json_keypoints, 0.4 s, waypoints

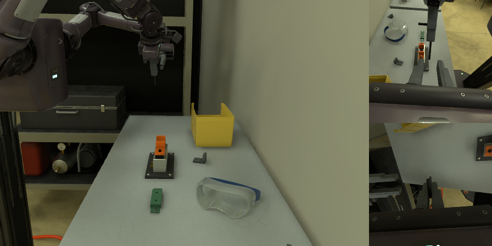R 437 111 303, 4 50 -87, -7 -86 -50, 4. L 442 206 311, -8 -87 -50, -100 8 0, 24. Base. Camera 505 -1014 460, 4 95 -30, 100 -3 2
{"right": {"points": [432.3, 50.8, 406.4, 437.6, 121.3, 308.6, 435.8, 100.2, 296.4]}, "left": {"points": [451.1, 309.6, 370.0, 420.0, 207.7, 310.6, 464.2, 203.9, 310.5]}, "base": [0.0, 0.0, 0.000]}

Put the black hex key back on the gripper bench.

{"right": {"points": [432.4, 50.4, 406.4, 437.5, 119.0, 307.5, 436.0, 101.7, 297.5]}, "left": {"points": [445.2, 240.5, 333.0, 414.1, 138.6, 273.5, 458.3, 134.8, 273.4]}}
